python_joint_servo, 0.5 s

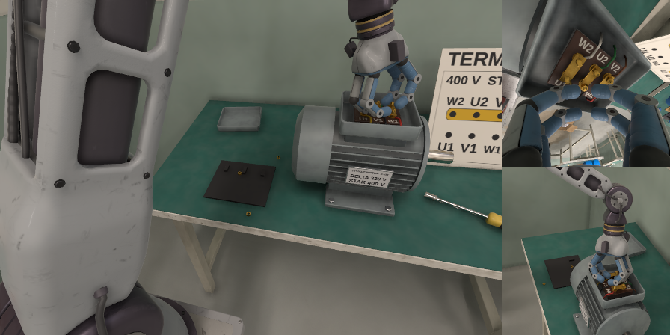R joints 26 25 92 -24 62 38, 793 -338 237, -12 -34 -93, 61 -77 20, 13, tips 19 -14 131, 18 15 131, -18 14 131, -18 -15 131. Torso joints 305. Base. Camera 275 -215 535, 70 23 -68, 25 -96 -7
arm.servo_j([0.461, 0.444, 1.612, -0.416, 1.076, 0.671])
arm.gripper.move(0.013)
arm.move_thumb(0.019, -0.014, 0.131)
arm.move_index(0.018, 0.015, 0.131)
arm.move_middle(-0.018, 0.014, 0.131)
arm.move_ring(-0.018, -0.015, 0.131)
torso.move(0.305)
base.move(0.000, 0.000, 0.000)

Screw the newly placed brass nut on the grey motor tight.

arm.servo_j([0.535, 0.341, 1.779, -0.288, 0.717, -0.239])
arm.move_middle(-0.018, 0.015, 0.131)
